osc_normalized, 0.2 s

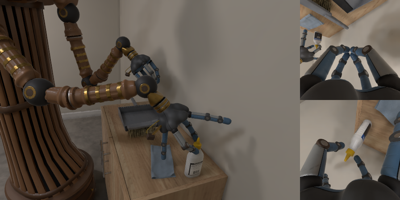R 1008 -83 147, 70 12 -70, -17 99 0, 50, tips 0 -36 178, 145 0 158, 0 33 178, -146 0 158. L 697 238 249, 74 1 -67, -49 70 -53, 9, tips 0 14 179, 14 0 179, 0 -14 179, -14 0 179. Camera 1070 -666 552, -37 84 -39, 91 42 5

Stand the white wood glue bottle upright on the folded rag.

[0.024, 0.004, -0.027, 0.000, 0.000, 0.000, 0.64, 0.000, 0.035, -0.015, -0.038, 0.000, 0.031, 0.000, -0.045, -0.018, 0.044, 0.000, 0.032, 0.000, 0.000, 0.000, 0.000, 0.000, 0.000, 0.91, 0.000, 0.000, 0.000, 0.000, 0.000, 0.000, 0.000, 0.000, 0.000, 0.000, 0.000, 0.000]
